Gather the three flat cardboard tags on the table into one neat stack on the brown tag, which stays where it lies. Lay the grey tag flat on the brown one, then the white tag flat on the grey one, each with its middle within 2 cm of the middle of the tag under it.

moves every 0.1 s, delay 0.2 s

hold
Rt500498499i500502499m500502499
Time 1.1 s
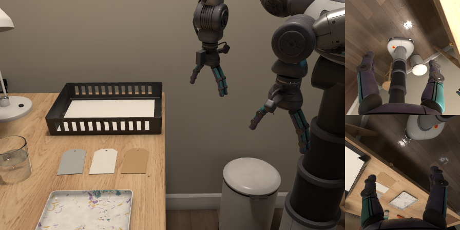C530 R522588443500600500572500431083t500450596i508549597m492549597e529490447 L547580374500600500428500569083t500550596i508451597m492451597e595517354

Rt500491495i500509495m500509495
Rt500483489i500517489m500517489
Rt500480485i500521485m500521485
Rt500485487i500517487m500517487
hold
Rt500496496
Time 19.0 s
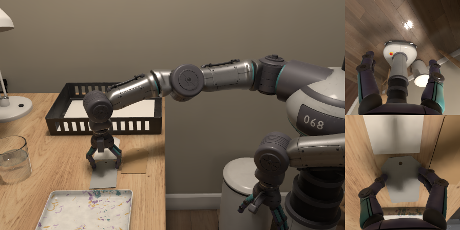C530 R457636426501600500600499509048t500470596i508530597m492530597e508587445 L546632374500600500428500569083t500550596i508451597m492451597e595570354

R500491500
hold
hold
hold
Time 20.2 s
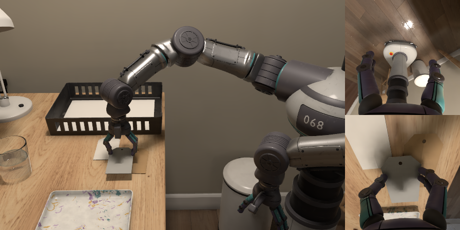C530 R468631435500600500600500502048t500470596i508530597m492530597e509570464 L547632374500600500428500569083t500550596i508451597m492451597e595570354

R512510507500501500500
R505510503
R502508501
R501504500500500499500
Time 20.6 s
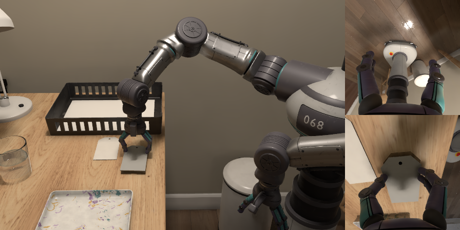C530 R476634440500600500600500498048t500470596i508530597m492530597e512567474 L547632374500600500428500569083t500550596i508451597m492451597e595570354

R500501500
hold
hold
R500498500
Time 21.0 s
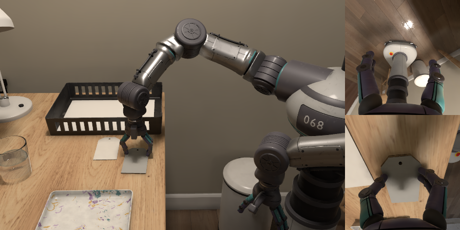C530 R476636440501600500600499498048t500470596i508530597m492530597e512567474 L547632374500600500428500569083t500550596i508451597m492451597e595570354

R500497500t500513498i500489499m500489499
R500495500t500502501i500499501m500499501
R500493500t500493500i500507500m500507500
R497489501t500491500i500509500m500509500
R492486503
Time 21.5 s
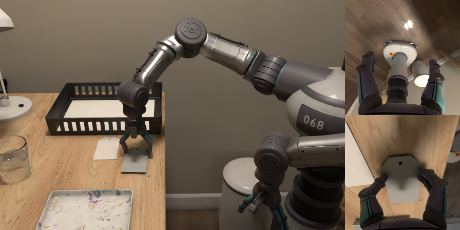C530 R476635440501600500600499498048t500470596i508530597m492530597e512567474 L547632374500600500428500569083t500550596i508451597m492451597e595570354

R480490506500498500500i500504500m500504500
R469498510500497500500
R463502512500497500500
R462503511500497500500
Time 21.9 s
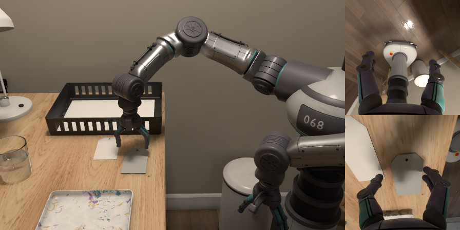C530 R472630441501600500600499499065t500462596i508538597m492538597e512567474 L547632374500600500428500569083t500550596i508451597m492451597e595570354

R471503509500497500500
R482502506500498501500
R490500503
hold
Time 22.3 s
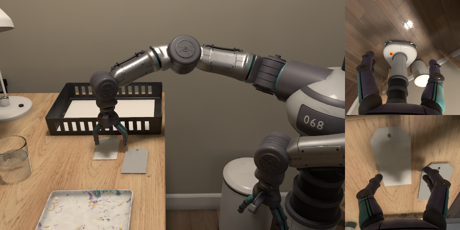C530 R457632446501600500600499504066t500461596i508538597m492538597e508577463 L546632374500600500428500569083t500550596i508451597m492451597e595570354

R499499501
hold
hold
R500500500
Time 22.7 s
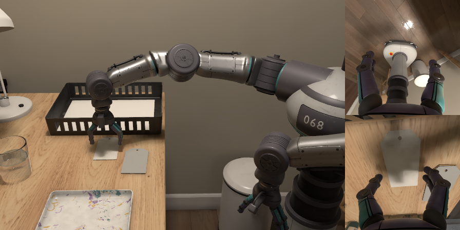C530 R454632447501600500600499504066t500461596i508538597m492538597e507580461 L547632374500600500428500569083t500550596i508451597m492451597e595570354

R500501500
R500507500500501500500
R501513500500502500500
R501512500
R500508500
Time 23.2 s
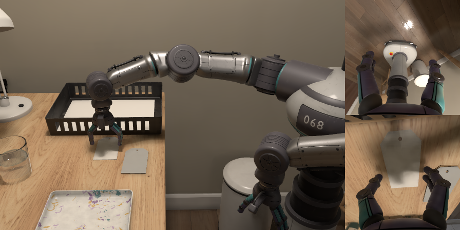C530 R454633447500600500600500504066t500461596i508538597m492538597e507581460 L547632374500600500428500569083t500550596i508451597m492451597e595570354

R500504500
hold
hold
R500501500t500504500i500497500m500497500
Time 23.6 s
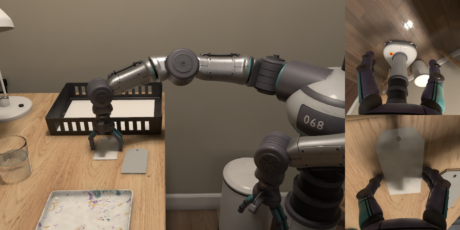C530 R454637447501600500600499502066t500461596i508538597m492538597e507582460 L547632374500600500428500569083t500550596i508451597m492451597e595570354

Rt500508500i500494500m500494500
Rt500511500i500490500m500490500
Rt500511500i500488500m500488500
Rt500502500i500499500m500499500
Rt500506500i500494500m500494500
Rt500507500i500493500m500493500
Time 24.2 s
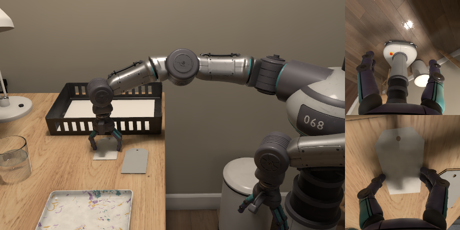C530 R454637446500600500600500502053t500468596i508532597m492532597e507582460 L547632374500600500428500569083t500550596i508451597m492451597e595570354

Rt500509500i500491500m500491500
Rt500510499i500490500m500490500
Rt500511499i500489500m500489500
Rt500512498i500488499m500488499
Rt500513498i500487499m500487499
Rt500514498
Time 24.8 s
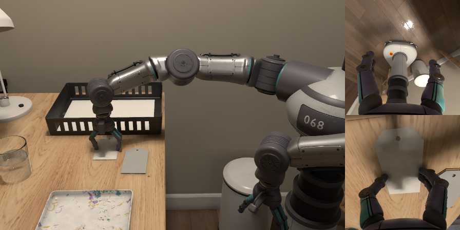C530 R454637446501600500600499502048t500471596i508530597m492530597e507582460 L547632374500600500428500569083t500550596i508451597m492451597e595570354

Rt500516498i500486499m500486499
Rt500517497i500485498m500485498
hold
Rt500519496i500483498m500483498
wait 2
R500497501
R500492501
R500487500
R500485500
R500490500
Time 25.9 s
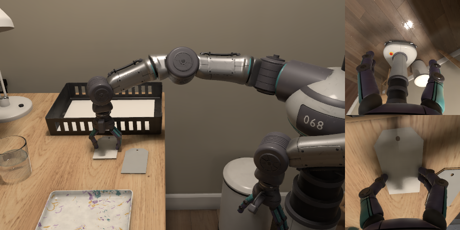C530 R454635447501600500600499502048t500471596i508530597m492530597e507581461 L546632374500600500428500569083t500550596i508451597m492451597e595570354

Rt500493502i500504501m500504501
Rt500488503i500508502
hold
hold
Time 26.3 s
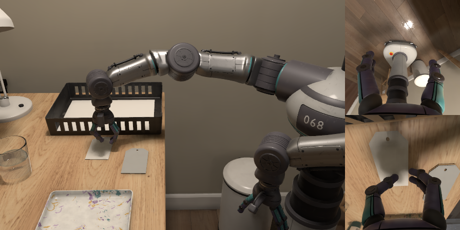C530 R454631447500600500600500502018t500487593i508516595m492516595e507579461 L547632374500600500428500569083t500550596i508451597m492451597e595570354

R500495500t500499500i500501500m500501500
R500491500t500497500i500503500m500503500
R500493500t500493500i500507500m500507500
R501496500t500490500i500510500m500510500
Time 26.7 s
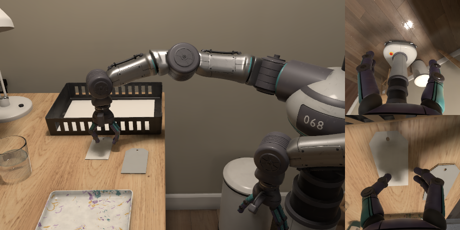C530 R454630447501600500600499502036t500476596i508523597m492523597e507579461 L547632374500600500428500569083t500550596i508451597m492451597e595570354

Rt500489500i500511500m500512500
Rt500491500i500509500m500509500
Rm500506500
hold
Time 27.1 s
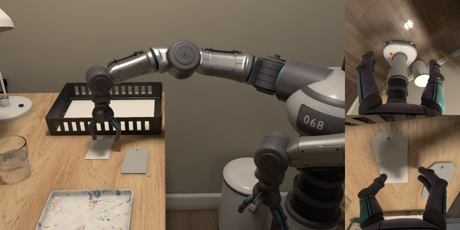C530 R454628447500600500600500502053t500467596i508532597m492532597e507578461 L547632374500600500428500569083t500550596i508451597m492451597e595570354

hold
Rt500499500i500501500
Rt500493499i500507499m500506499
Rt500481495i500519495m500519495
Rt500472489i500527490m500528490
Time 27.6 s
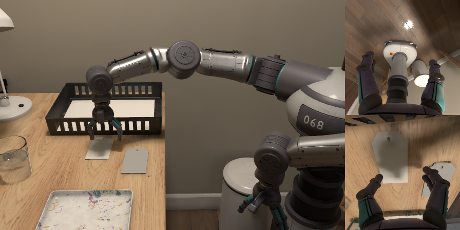C530 R454628447500600500600500502064t500462596i508537597m492538597e507578461 L547632374500600500428500569083t500550596i508451597m492451597e595570354

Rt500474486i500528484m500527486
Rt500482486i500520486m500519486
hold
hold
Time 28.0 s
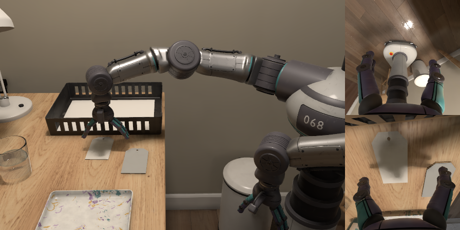C530 R454628447500600500600500502083t500436587i508563589m492564589e507578461 L547632374500600500428500569083t500550596i508451597m492451597e595570354

Rt500497497
R502501500
R512505499500501499500
R525510497500502497500
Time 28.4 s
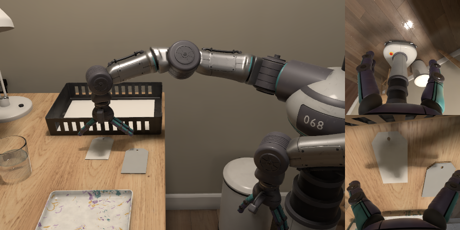C530 R454628447500600500600500502083t500430582i508573580m492572581e507578461 L547632374500600500428500569083t500550596i508451597m492451597e595570354

R533514495500503496500
R535516494500503496500
R526516496500502497500
R513516498500501498500
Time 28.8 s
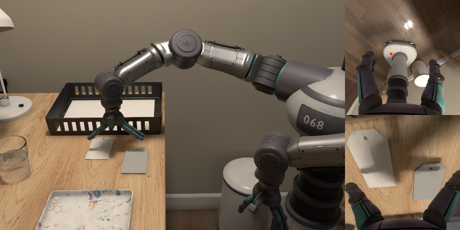C530 R464633445504600500600496500083t500427578i508573580m492572581e509572469 L547632374500600500428500569083t500550596i508451597m492451597e595570354

R505512499
R502508500
hold
R500501500
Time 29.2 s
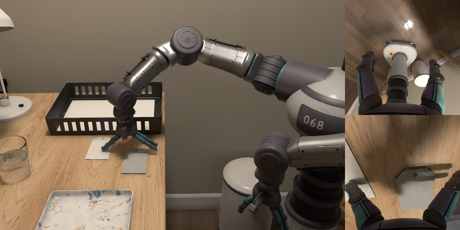C530 R471639444507600500600493498083t500427578i508573580m492572581e510572472 L546632374500600500428500569083t500550596i508451597m492451597e595570354

hold
hold
R506501497
R512501493
R515501492t500501501
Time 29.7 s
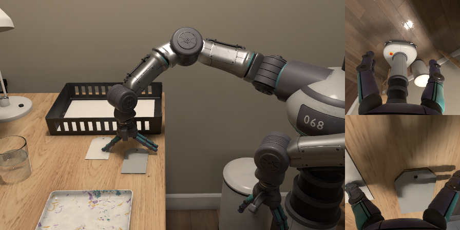C530 R471640444507600500600493497083t500427578i508573580m492572581e510572471 L547632374500600500428500569083t500550596i508451597m492451597e595570354

R516501492
R512501494
R505499497t500502502
R499492499
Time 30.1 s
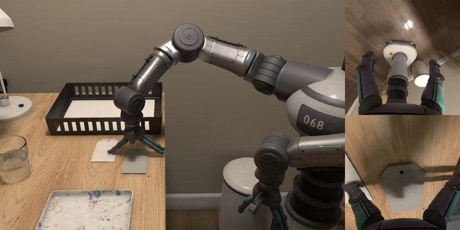C530 R477640441506600500600494497083t500426577i508573580m492572581e510570472 L547632374500600500428500569083t500550596i508451597m492451597e595570354

R493485501500500500500
R481485504500500501500
R469489507500500502500t500498498
R463492508500500503500
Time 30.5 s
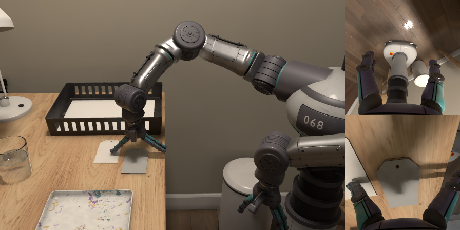C530 R476637440506600500600494497083t500429581i508573580m492572581e511568472 L547632374500600500428500569083t500550596i508451597m492451597e595570354

R463493508500500503500
R472495506500500503500
R481496504
R490497502
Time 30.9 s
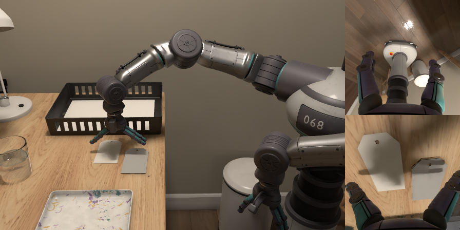C530 R461633444503600500600497497083t500427579i508573580m492572581e508573466 L547632374500600500428500569083t500550596i508451597m492451597e595570354

R496499501500500501500
hold
hold
hold
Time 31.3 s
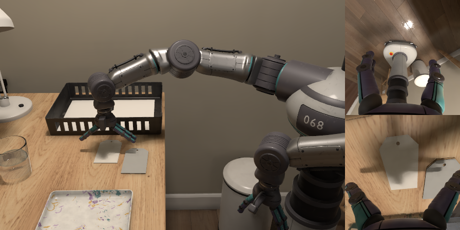C530 R456632445501600500600499498083t500427579i508573580m492572581e507577461 L547632374500600500428500569083t500550596i508451597m492451597e595570354

R500499500t500501501i500499501m500500499
Rt500506506i500494506m500495505
Rt500514512i500486512m500487511
R500500500t500519514i500480514m500481513
Rt500517512i500481512m500483510
Rt500511507m500490505
